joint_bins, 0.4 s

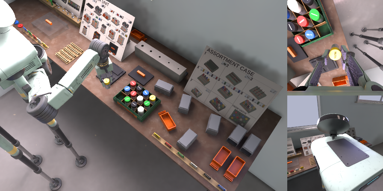R joints 119 105 -67 124 -65 100 121, 438 -286 140, 0 0 -100, -93 36 0, 32. Torso joints 588. Base. Camera 11 -953 1143, 41 38 -83, 68 -74 0

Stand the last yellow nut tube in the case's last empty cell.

123 133 113 103 121 124 147 57 128 128 128 128
